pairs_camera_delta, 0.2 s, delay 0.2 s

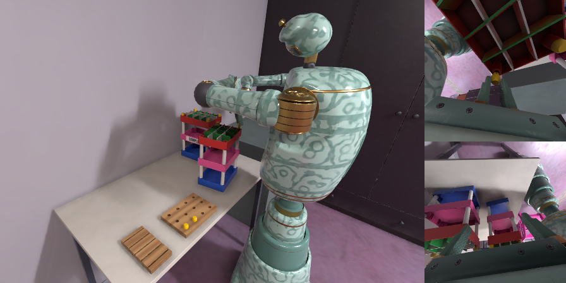R 174 -178 1293, -26 97 -5, 90 22 -38, 110. L 145 -100 1089, 23 84 49, -33 -41 85, 19. Base. Camera 679, 4 -91 -42

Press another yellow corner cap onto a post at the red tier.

R: position x=+0 y=+0 z=+0 | L: position x=-1 y=+10 z=+5 grip=-19 | base forward=+0 left=+0 turn_left=+0.0
